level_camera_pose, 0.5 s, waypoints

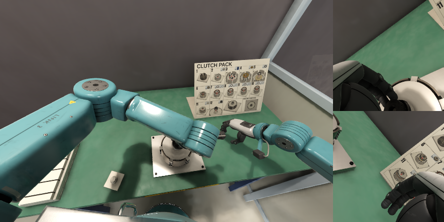R 283 478 283, -5 99 11, -43 -12 89, 40, tips 15 19 124, 23 74 125, 7 74 125. L 43 443 238, 0 100 0, 48 0 -88, 29, tips 15 -23 124, 23 -66 125, 6 -67 125. Base. Camera 545, 0 74 68, 100 0 0
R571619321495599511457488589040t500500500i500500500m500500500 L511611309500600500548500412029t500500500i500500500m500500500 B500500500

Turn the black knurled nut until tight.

L511611309500600500489500401013t501484496i499508498m500510497
